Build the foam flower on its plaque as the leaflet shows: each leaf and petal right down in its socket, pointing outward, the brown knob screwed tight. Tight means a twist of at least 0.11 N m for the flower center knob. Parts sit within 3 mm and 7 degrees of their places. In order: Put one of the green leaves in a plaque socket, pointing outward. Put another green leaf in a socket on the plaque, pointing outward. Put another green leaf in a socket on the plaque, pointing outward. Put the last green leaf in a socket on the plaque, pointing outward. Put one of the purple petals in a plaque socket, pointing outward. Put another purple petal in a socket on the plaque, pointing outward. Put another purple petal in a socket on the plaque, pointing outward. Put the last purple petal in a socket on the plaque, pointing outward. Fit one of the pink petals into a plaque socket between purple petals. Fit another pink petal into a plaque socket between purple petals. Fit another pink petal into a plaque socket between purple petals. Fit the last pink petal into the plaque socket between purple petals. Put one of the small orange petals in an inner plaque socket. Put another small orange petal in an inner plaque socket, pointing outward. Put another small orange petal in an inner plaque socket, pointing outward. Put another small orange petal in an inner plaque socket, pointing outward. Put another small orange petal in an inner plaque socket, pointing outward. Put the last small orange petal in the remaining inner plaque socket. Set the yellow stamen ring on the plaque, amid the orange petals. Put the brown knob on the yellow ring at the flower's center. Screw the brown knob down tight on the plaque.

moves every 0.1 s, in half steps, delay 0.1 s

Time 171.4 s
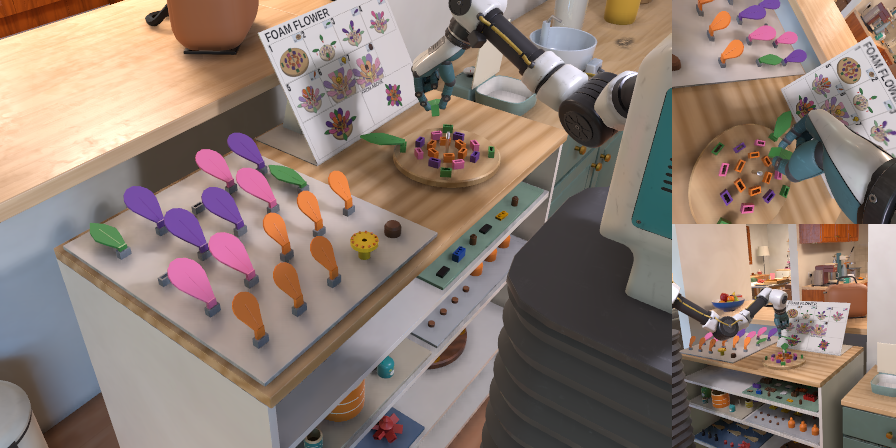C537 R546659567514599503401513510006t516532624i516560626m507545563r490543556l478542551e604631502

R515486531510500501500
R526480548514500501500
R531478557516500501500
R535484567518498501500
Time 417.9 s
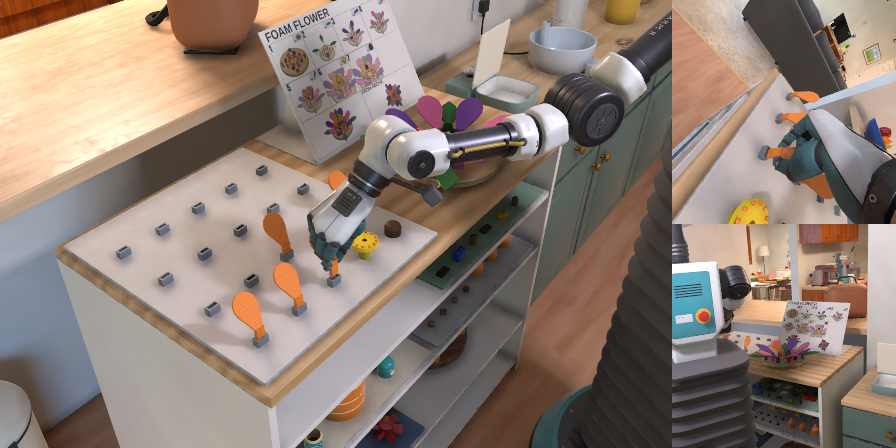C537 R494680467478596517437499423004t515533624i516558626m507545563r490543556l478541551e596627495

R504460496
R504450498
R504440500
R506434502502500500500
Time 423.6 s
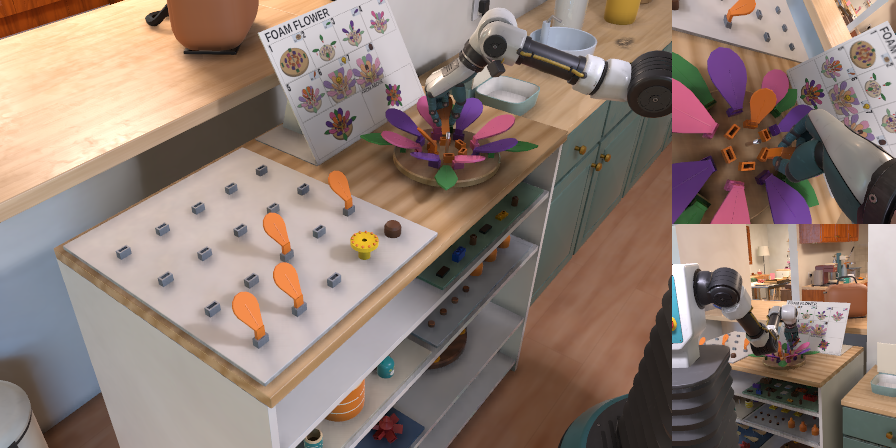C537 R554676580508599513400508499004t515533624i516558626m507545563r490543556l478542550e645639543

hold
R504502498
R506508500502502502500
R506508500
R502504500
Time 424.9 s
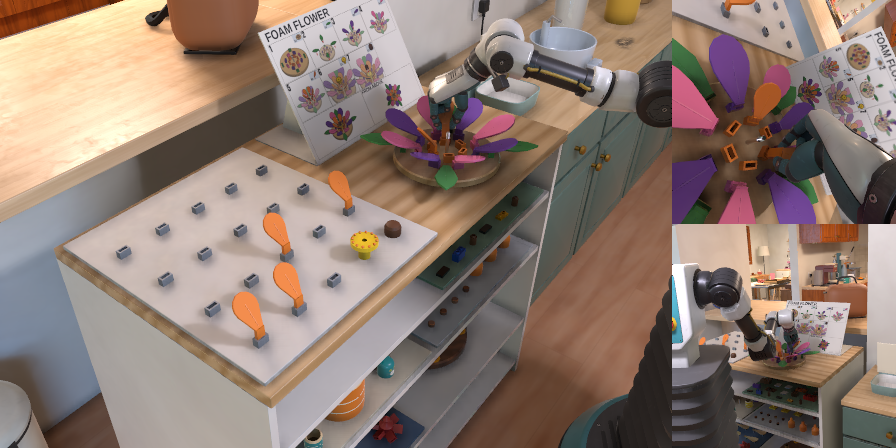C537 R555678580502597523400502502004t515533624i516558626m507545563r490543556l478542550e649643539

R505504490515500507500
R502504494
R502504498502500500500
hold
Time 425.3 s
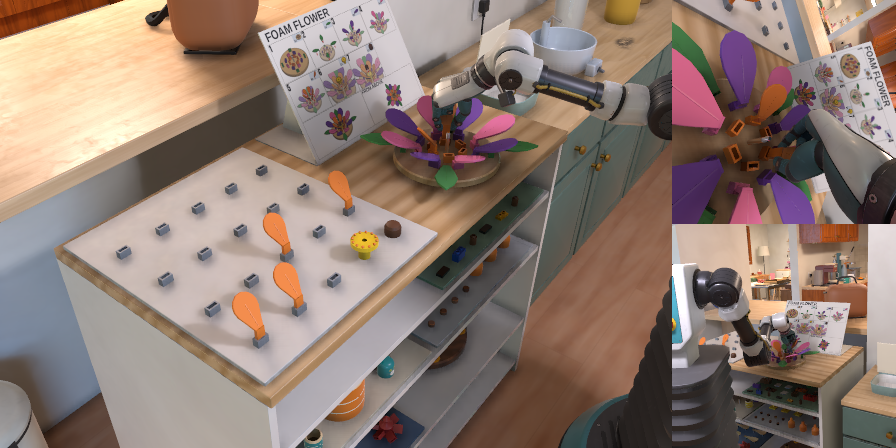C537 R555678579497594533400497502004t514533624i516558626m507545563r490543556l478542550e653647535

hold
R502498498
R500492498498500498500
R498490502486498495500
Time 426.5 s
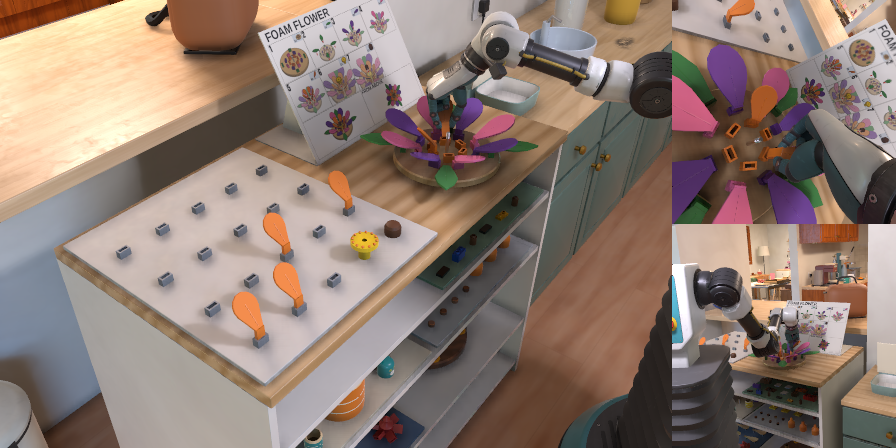C537 R554677580506599511400506499004t515533624i516558626m507545563r490543556l478542550e647640544

R502496498
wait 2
R502496498502502500500
R500498496504504498500
R500500496
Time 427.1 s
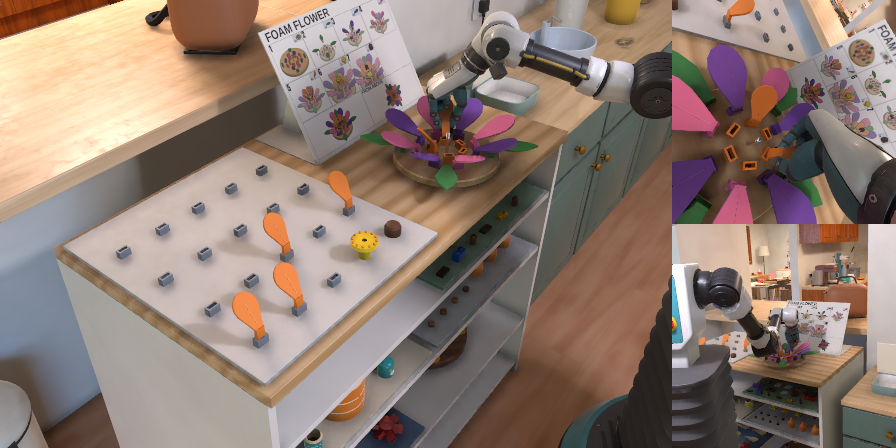C537 R554677581506599511400506500004t515533624i516558626m507545563r490543556l478542550e647640544

R500502498
R502502500502500500500
hold
R502500496506500502500
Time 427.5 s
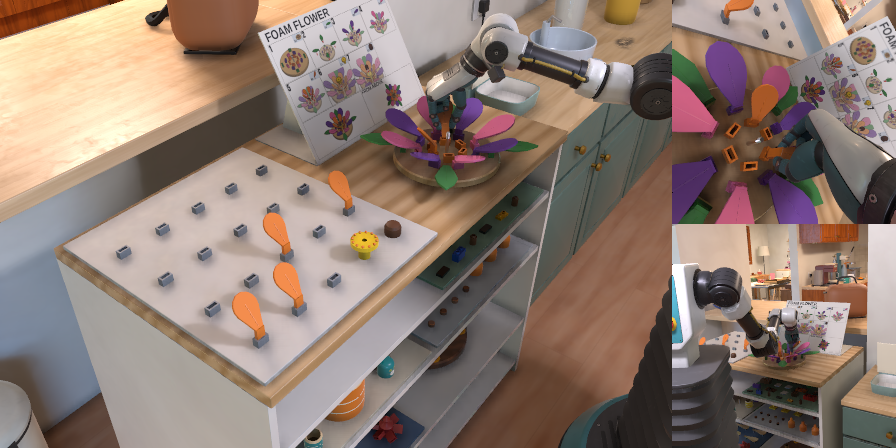C537 R554678581507599513400507501004t515533624i516558626m507545563r490543556l478542550e646640543

R500500494510500505500
R503502490517502507500
R505498488523502512500
R507500487525502512500
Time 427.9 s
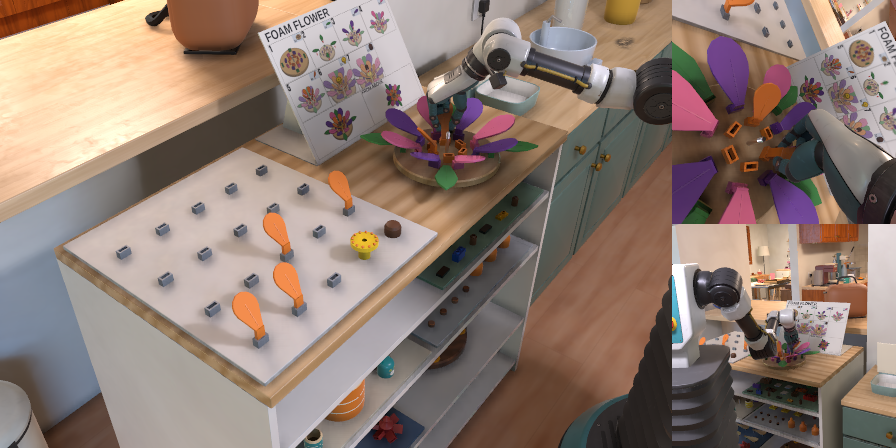C537 R554679580505598517400505502004t515533624i516558626m507545563r490543556l478542550e648642540

R507500489523500512500
R505498492515500507500
hold
hold
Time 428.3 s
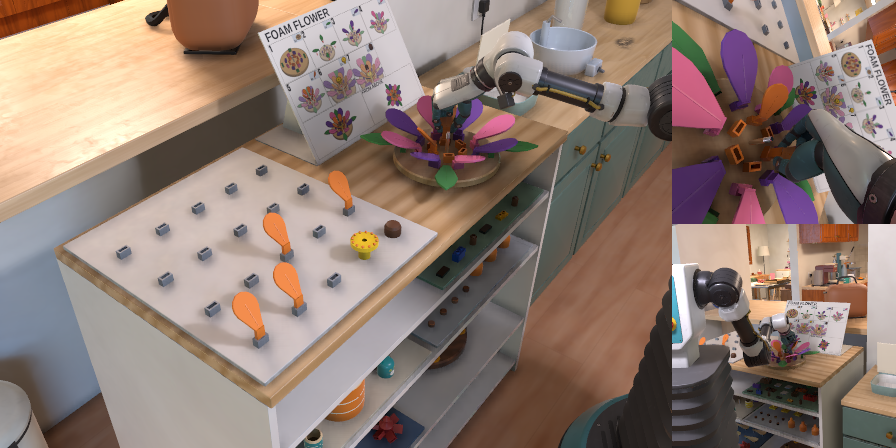C537 R555679579497595532400496503004t515533624i516558626m507545563r490543556l478542550e653647535

hold
hold
hold
R504494498
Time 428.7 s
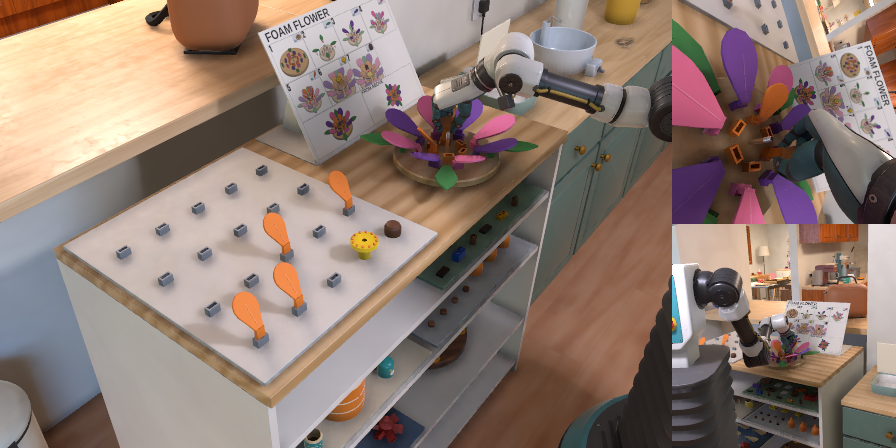C537 R555679579497594534400496503004t515533624i516558626m507545563r490543556l478542550e653647535

R506492499498500500500
R506490502490500505500
R505488506479498512500
R507488511473498516500
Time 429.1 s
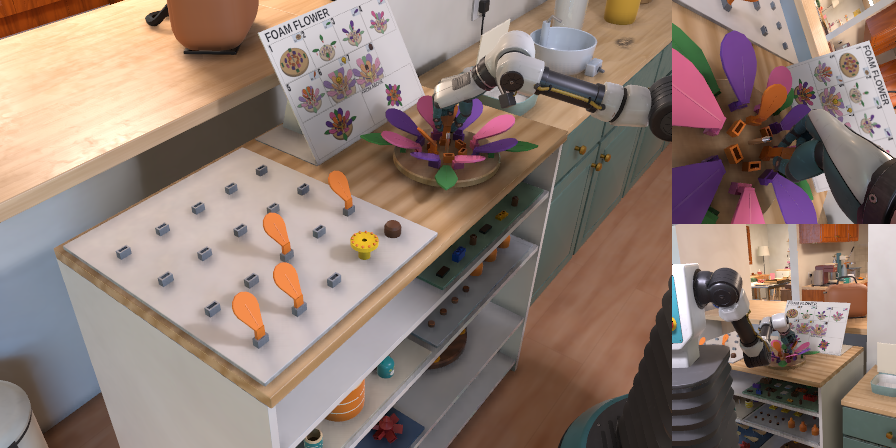C537 R555679579496595531400495503004t515533624i516558626m507545563r490543556l478542550e654647536

R507490509471498516500
R504494504481498510500
hold
hold
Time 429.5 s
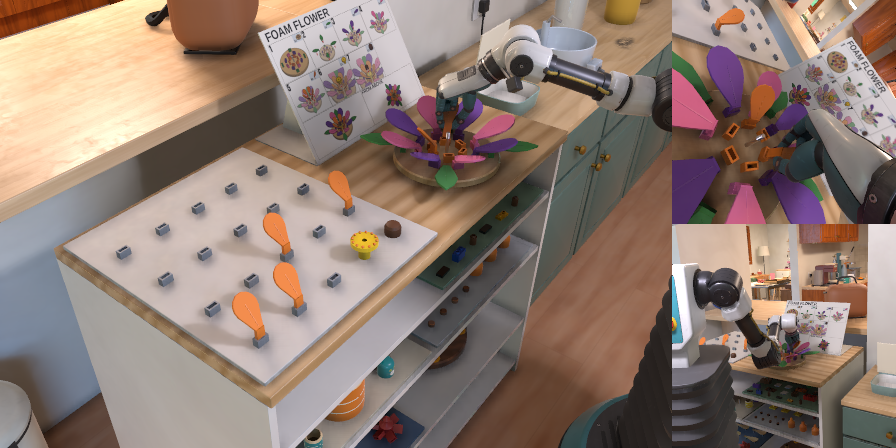C537 R556678581487598515401486503004t515533624i516558626m507545563r490543556l478542550e659647544

hold
hold
hold
R502496498498500498500
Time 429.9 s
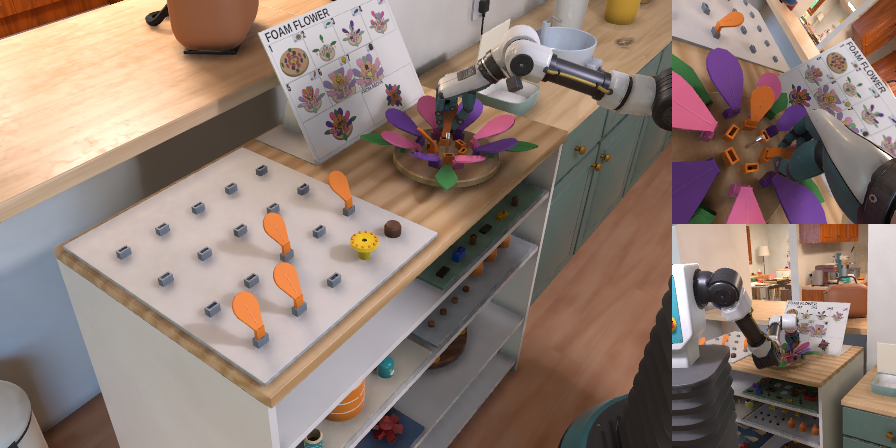C537 R556678580486598514401485503004t515533624i516558626m507545563r490543556l478542550e659647544

R500498496
R498500496
R500502496
R502502498500500500500
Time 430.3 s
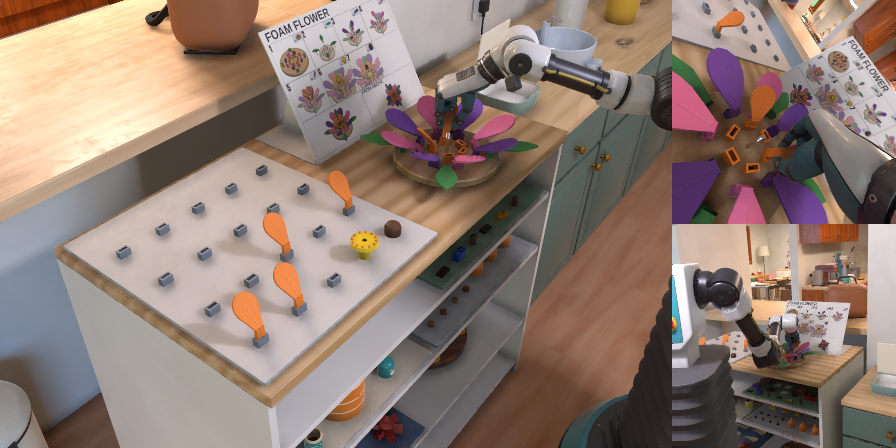C537 R555678580487598513401486503004t515533624i516558626m507545563r490543556l478542550e658647544

R504502498
R504502498504500496500
R502504494510500495500t504518494
R499504490517498491500
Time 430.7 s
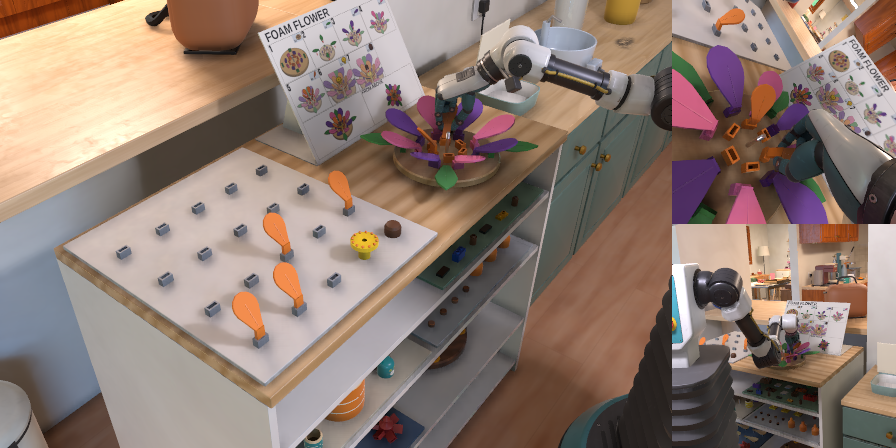C537 R556678581488598515401487503004t515533624i516558626m507545563r490543556l478542550e658647544

R497506488521498488500
R497508486523498486500
R499508486521500488500
R501508488515500491500
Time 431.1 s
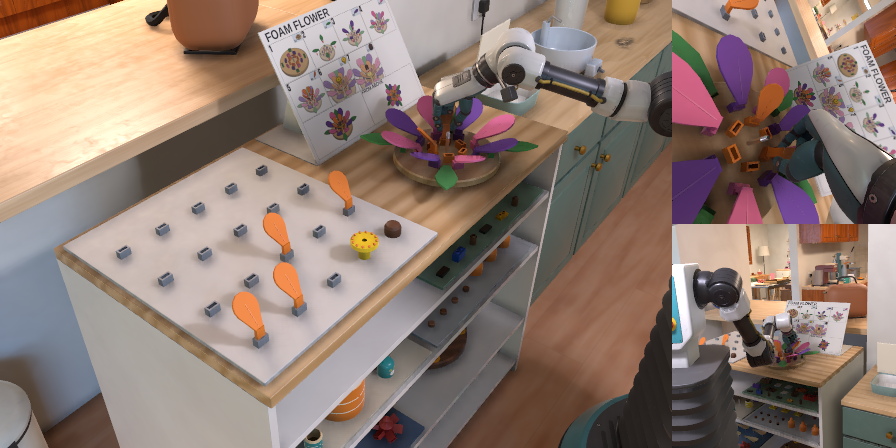C537 R555679579494596529400494500004t515533624i516558626m507545563r490543556l478542550e654647538

hold
hold
hold
hold
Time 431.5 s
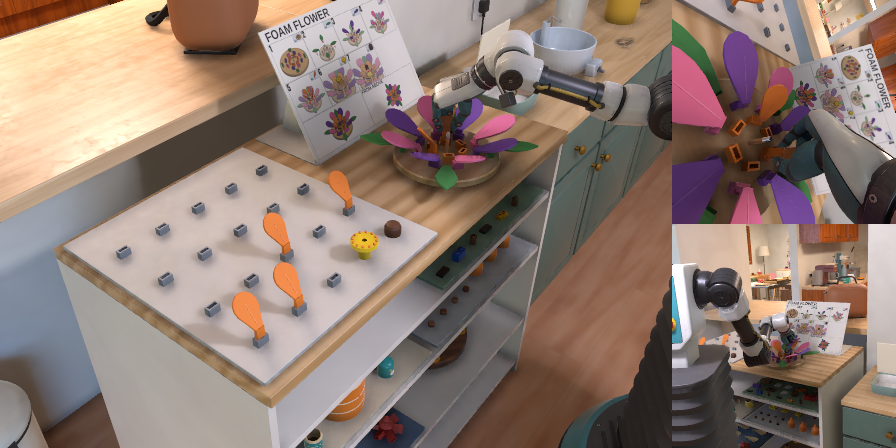C537 R555679579497594533400496500004t515533624i516558626m507545563r490543556l478542550e653647535

R502504498
R502498500
R502494500
R502492502498500498500
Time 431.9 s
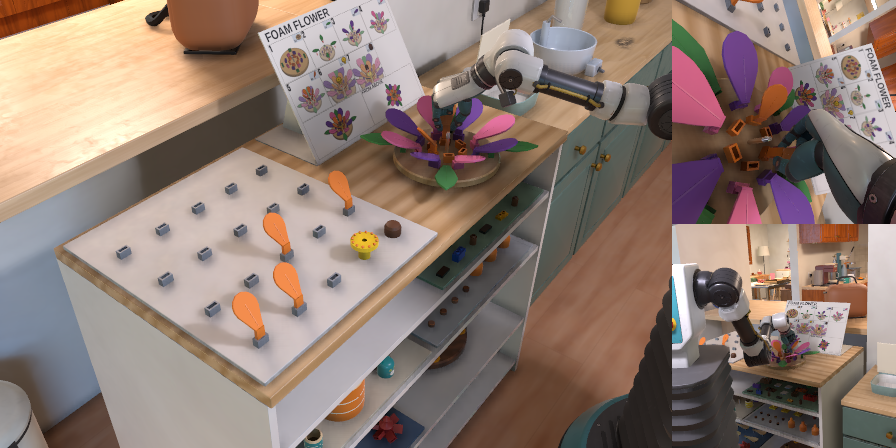C537 R555678579497594533400497500004t515533624i516558626m507545563r490543556l478542550e653647535

R502490504492500495500
R500488506487500491500
R496488506483498487500
R496492504483498487500
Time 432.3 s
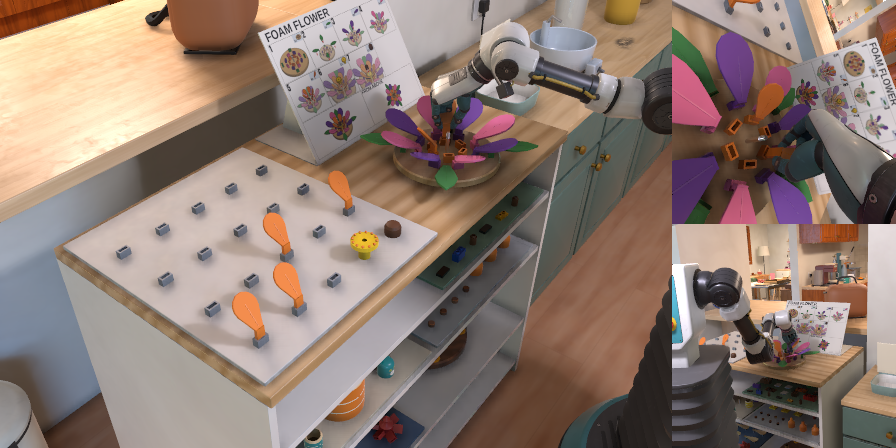C537 R555677580501596527400501500004t516532624i516558626m507545563r490543556l478542550e651645538

R498494502489498491500
hold
hold
hold
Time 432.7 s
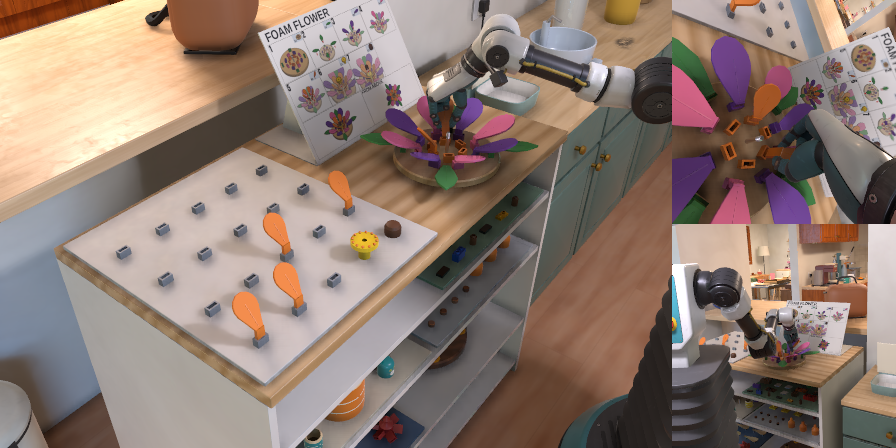C537 R554677581507598521400507499004t516532624i516558626m507545563r490543556l478542550e647641541

R502496498
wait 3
R500498498498498500500
R500500498494496500500
R500500500
